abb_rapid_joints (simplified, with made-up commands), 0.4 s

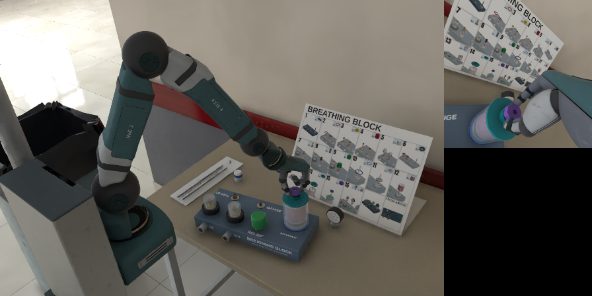R joints 31 18 130 -5 -1, 474 -230 179, 0 -1 -100, 86 -51 0, 15, tips 13 25 125, 15 67 125, 7 44 70. Torso joints 693. Base. Camera -354 -816 996, 58 61 -54, 66 -74 -12
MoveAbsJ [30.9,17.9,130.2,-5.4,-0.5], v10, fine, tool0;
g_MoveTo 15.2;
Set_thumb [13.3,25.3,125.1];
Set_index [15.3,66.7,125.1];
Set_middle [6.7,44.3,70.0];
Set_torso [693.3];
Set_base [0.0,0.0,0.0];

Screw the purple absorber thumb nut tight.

MoveAbsJ [30.8,17.9,130.1,-5.3,-0.5], v10, fine, tool0;
g_MoveTo 22.0;
Set_thumb [7.2,22.3,125.2];
Set_index [22.4,71.1,125.2];
Set_middle [6.7,44.3,70.1];
